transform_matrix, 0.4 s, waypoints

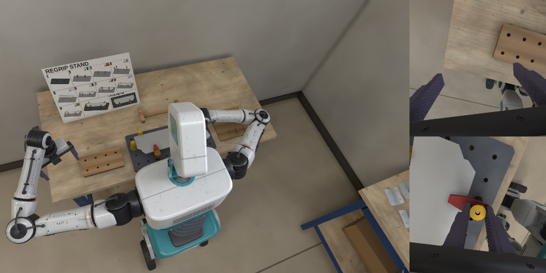R 313 -195 72, 1 1 -100, -99 -15 -1, 27. L 354 422 169, 1 0 -100, 35 -94 0, 128. Base. Camera -234 197 1328, 39 -32 -87, -40 -90 15
right matrix: 0.155 -0.988 0.007 0.313 -0.988 -0.155 0.012 -0.195 -0.010 -0.009 -1.000 0.072; gripper: 0.027
left matrix: 0.936 0.353 0.006 0.354 0.353 -0.936 -0.003 0.422 0.005 0.005 -1.000 0.169; gripper: 0.128
base: 0.000 0.000 0.000

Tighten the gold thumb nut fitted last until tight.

right matrix: -0.460 -0.888 0.013 0.313 -0.888 0.460 0.005 -0.195 -0.010 -0.009 -1.000 0.072; gripper: 0.022
